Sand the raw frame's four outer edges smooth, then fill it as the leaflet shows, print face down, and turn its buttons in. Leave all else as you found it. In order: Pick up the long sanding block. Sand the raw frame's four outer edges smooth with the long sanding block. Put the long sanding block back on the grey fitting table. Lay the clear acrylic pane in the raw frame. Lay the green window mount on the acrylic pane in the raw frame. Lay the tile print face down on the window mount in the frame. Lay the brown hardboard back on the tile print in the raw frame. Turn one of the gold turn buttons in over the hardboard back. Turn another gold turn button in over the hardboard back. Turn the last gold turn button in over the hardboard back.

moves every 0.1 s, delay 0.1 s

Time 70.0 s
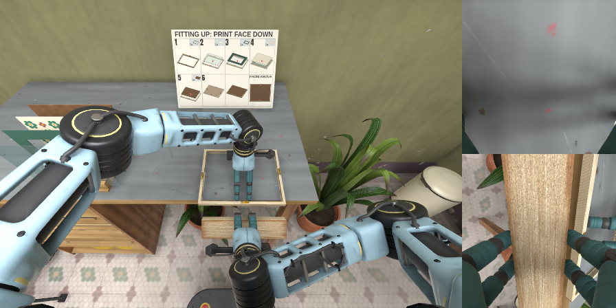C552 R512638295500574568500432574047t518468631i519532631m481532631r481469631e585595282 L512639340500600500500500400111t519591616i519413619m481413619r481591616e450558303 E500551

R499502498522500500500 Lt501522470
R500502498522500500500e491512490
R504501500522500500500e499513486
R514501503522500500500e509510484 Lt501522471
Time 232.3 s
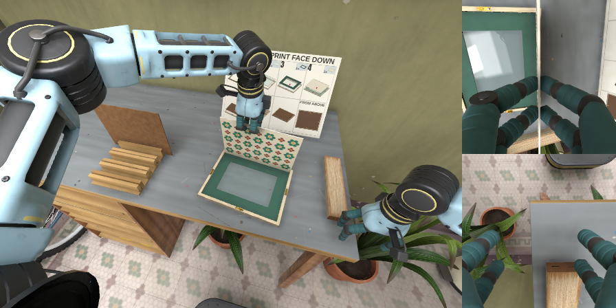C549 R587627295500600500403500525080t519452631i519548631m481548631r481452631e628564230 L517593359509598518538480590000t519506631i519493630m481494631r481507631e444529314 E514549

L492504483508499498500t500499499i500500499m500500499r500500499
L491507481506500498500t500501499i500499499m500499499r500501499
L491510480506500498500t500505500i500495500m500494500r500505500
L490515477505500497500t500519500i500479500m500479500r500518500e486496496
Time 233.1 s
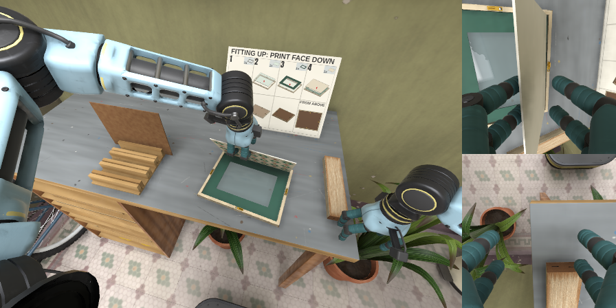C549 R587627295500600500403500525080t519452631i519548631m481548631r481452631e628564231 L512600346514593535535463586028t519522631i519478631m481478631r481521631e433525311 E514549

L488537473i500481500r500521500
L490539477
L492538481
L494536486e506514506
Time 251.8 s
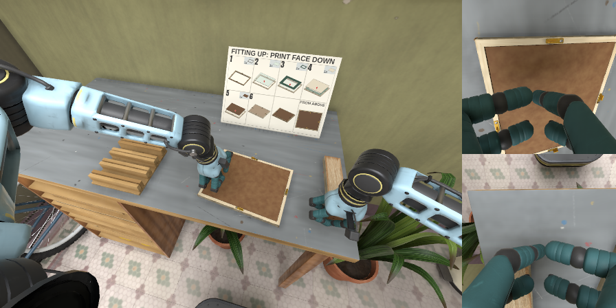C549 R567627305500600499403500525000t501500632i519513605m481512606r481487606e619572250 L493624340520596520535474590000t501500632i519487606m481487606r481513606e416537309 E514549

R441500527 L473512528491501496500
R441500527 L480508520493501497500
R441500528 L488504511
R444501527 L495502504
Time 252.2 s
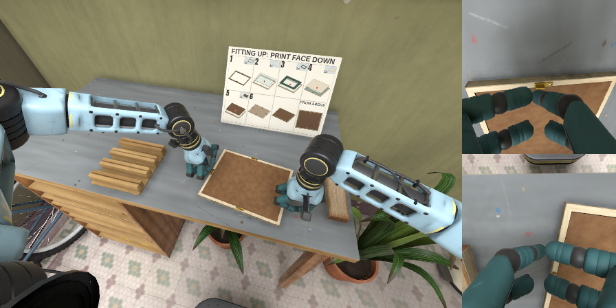C549 R546628315500600499403501525000t501500632i519513605m481512606r481487606e604577266 L483628350525597508536484592000t501500632i519487606m481487606r481513606e412543307 E514549

R454504521
R467507515
R482511508
R493514503
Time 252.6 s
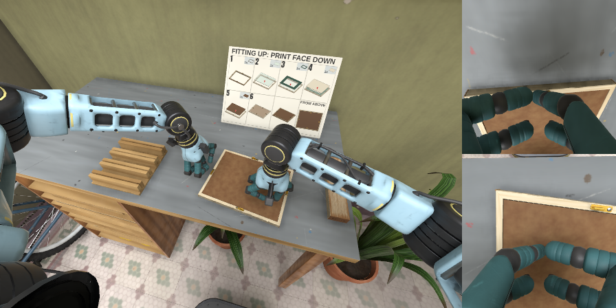C549 R529629323501600499403501525000t501500632i519513605m481512606r481487606e589578276 L482629351525597506536485592000t501500632i519487606m481487606r481513606e412543307 E514549

R500514500
R501511499
R501506499
hold
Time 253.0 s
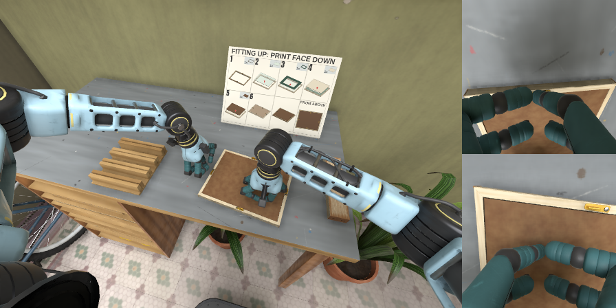C549 R527633325500600500403500525000t501500632i519513605m481512606r481487606e586579277 L482629351525597506536485592000t501500632i519487606m481487606r481513606e412543307 E514549

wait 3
L501499500
hold
Rt500499501
L501500499
hold
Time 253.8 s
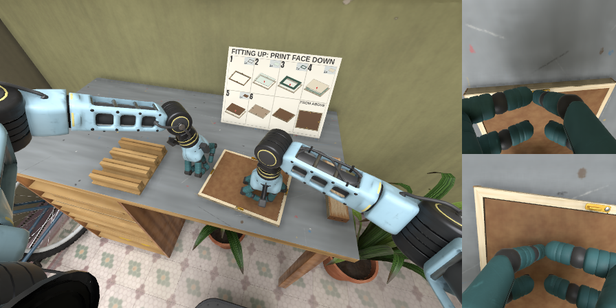C549 R527633325500600500403500525000t501501632i519513605m481512606r481487606e586579277 L482629352525597506536485592000t501500632i519487606m481487606r481513606e412544308 E514549

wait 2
Rt500498501 L500500500
L500502500
L501508500
L503513498
L507511495
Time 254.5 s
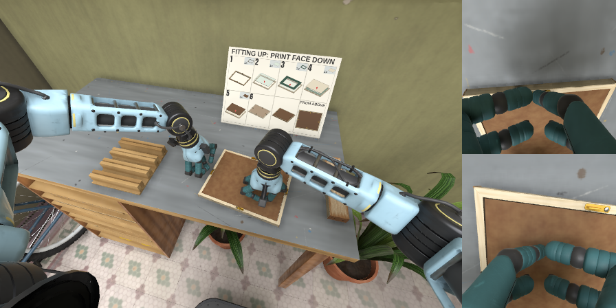C549 R527633325500600500403500525000t501501632i519513605m481512606r481487606e587579277 L482630352525597506536485592000t501500632i519487606m481487606r481513606e412544308 E514549

L512506493
Rt500498501 L514501493
L514500494
Rt500497501 L514500498
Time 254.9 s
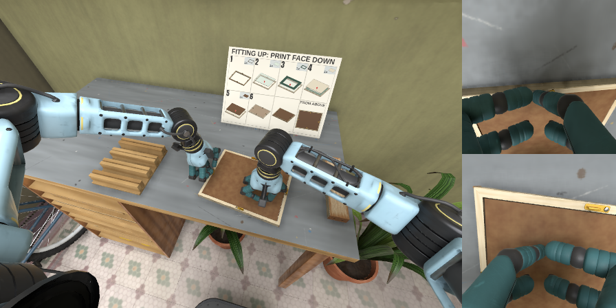C549 R527633325500600500403500525000t501501632i519513605m481512606r481487606e587579277 L486633350525597506536485592000t501499632i519487606m481487606r481513606e415545309 E514549

L514500501
Rt501496501 L510500503
Rt501497501 L506498503t499500500
L502493499
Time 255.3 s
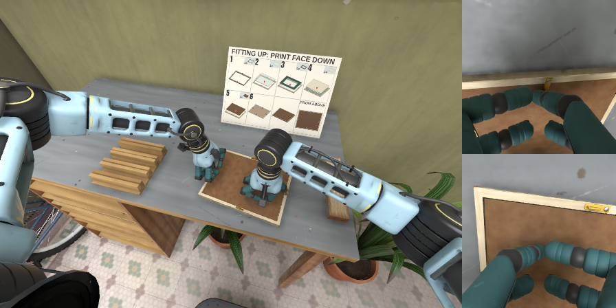C549 R527633325500600500403500525000t501501632i519513605m481512606r481487606e586579277 L490633350525597506536485592000t501499632i519487606m481487606r481513606e418545311 E514549

L502487498e499493499
L514488505e513493505
L529493516
L544498525
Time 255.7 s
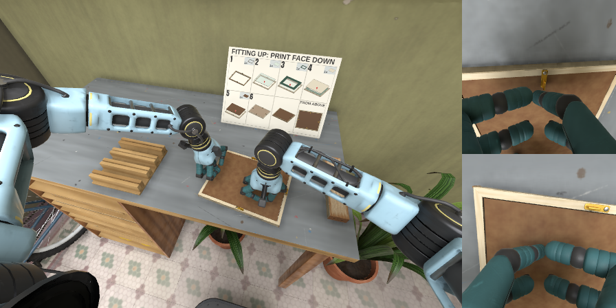C549 R527633325500600500403500525000t501500632i519513605m481512606r481487606e587579277 L492630350525597507536484592000t501499632i519487606m481487606r481513606e419544311 E514549

L552499530
L554500531
L554499531
Rt500497501 L552499530
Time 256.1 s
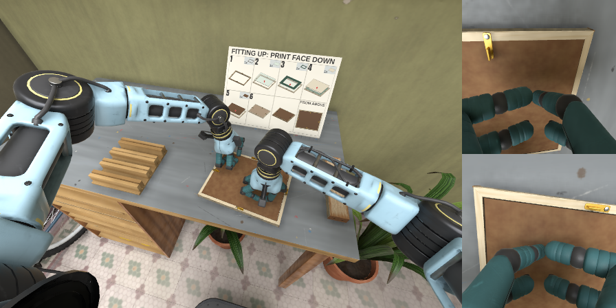C549 R527633325500600500403500525000t501501632i519513605m481512606r481487606e586579277 L508629360524597506536486592000t501499632i519487606m481487606r481513606e436547317 E514549

L547500526
L531507515
L514512504
Rt500497502 L500511495
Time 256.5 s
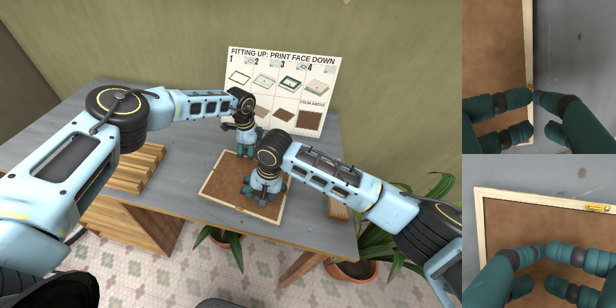C549 R526633325500600500403500525000t501501632i519513605m481512606r481487606e586579277 L523630369524597505536486592000t501499632i519487606m481487606r481513606e456553317 E514549

L493506489
L493502486
Rt500496502 L495500486
L499500486
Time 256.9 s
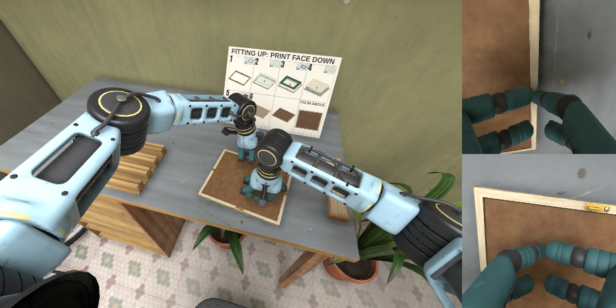C549 R527633325500600500403500525000t501501632i519513605m481512606r481487606e586579277 L523633367525597507536484592000t501500632i519487606m481487606r481513606e454553317 E514549

L502500486t500500499
Rt500495502 L503500489
Rt501496501 L502499493t500499500
L499493497t500498499
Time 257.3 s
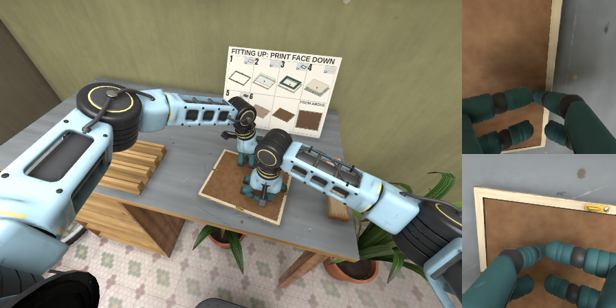C549 R527633325500600500403500525000t501501633i519513605m481512606r481487606e586579277 L523633363525597507536484592000t501502633i519487606m481487606r481513606e451552317 E514549

Rt501495502 L495488499
Rt500495502 L484488497t500495498
L473494494
L463499491t500499500
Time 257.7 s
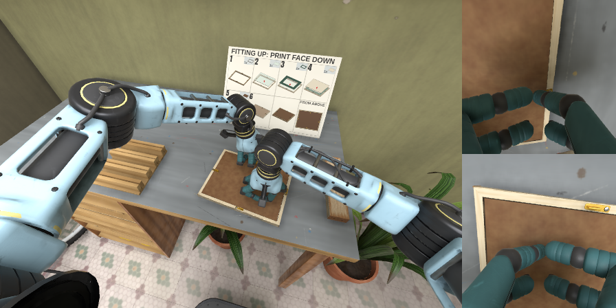C549 R526633325500600500403500525000t501501632i519513605m481512606r481487606e586579277 L521630362525597507536484592000t501500632i519487606m481487606r481513606e448549318 E514549

L460502490
L469506491
L482510494
L493512498e499504500
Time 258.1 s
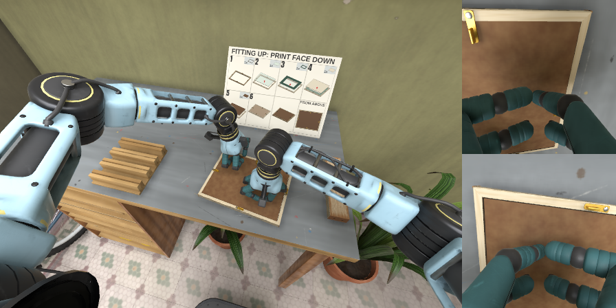C549 R527633325500600500403500525000t501500632i519513605m481512606r481487606e587579277 L509630359525597507536484592000t501499632i519487606m481487606r481513606e436547317 E514549

L499511499e505503501
L500507499
hold
L500504499
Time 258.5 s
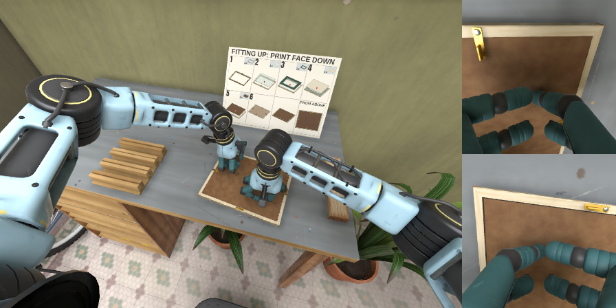C549 R527633325500600500403500525000t501500632i519513605m481512606r481487606e586579277 L507633359525597507536484592000t501499632i519487606m481487606r481513606e436548317 E514549

Rt501496501 Lt500501500
hold
R501503499 Lt500501501
R501494499t500497501 Lt500500501
R499486497t500498501 Lt500501501
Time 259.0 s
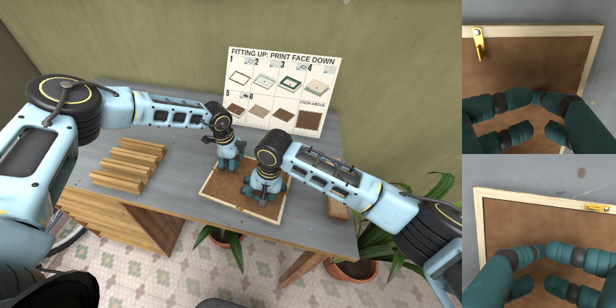C549 R527633325500600500403500525000t502500632i519513605m481512606r481487606e586579277 L507633359525597507536484592000t501499632i519487606m481487606r481513606e436548317 E514549

R490485492t500499501
R480491485t500502500 Lt500502501
R470497479
R465499476e482502505 Lt500503501
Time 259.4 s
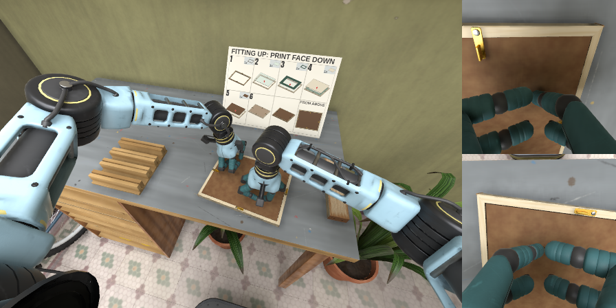C549 R524629323500600500403500525000t502498633i519513605m481512606r481487606e585579278 L507633359525597507536484592000t501498632i519487606m481487606r481513606e435547317 E514549

R465500476
R469501478
R480507486
R492512496
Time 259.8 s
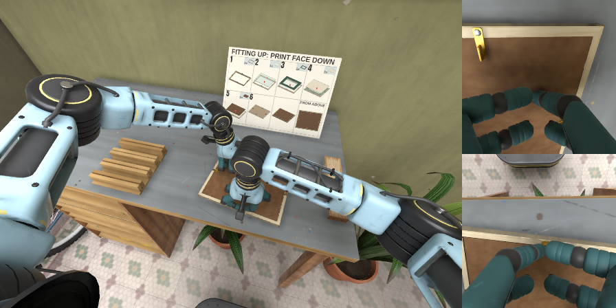C549 R512630315500600500403500525000t502500633i519513605m481512606r481487606e579580279 L507634359525597507536484592000t501499632i519487606m481487606r481513606e436548317 E514549

R502511505 Lt500503501
R507506511
R507502513
R505500513
